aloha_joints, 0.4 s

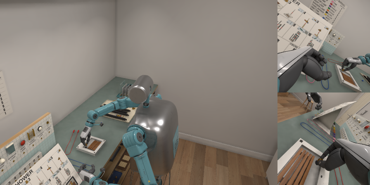R joints 80 11 -83 76 81 -52 -20, 519 73 49, 1 0 -100, 19 98 0, 1, tips 16 36 124, 16 58 125, 7 46 63. L joints -29 15 38 127 101 -53 12, 348 303 111, 36 -89 -26, -93 -38 0, 31, tips 15 -23 125, 21 -70 125, 4 -70 125. Torso joints 250. Base. Camera -212 1084 1125, 28 -84 -46, -94 -34 6
[-0.499, 0.255, 0.663, 2.210, 1.760, -0.928, 0.203, 0.33, 0.015, -0.023, 0.125, 0.021, -0.070, 0.125, 0.004, -0.070, 0.125, 1.391, 0.194, -1.453, 1.321, 1.421, -0.906, -0.343, 0.01, 0.016, 0.036, 0.124, 0.016, 0.058, 0.125, 0.007, 0.046, 0.063, 0.250, 0.000, 0.000, 0.000]

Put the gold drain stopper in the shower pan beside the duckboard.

[-0.499, 0.255, 0.663, 2.210, 1.760, -0.928, 0.203, 0.32, 0.016, -0.023, 0.125, 0.021, -0.070, 0.125, 0.004, -0.069, 0.125, 1.371, 0.181, -1.455, 1.288, 1.419, -0.891, -0.369, 0.00, 0.017, 0.042, 0.122, 0.017, 0.052, 0.123, 0.006, 0.046, 0.063, 0.250, 0.000, 0.000, 0.000]
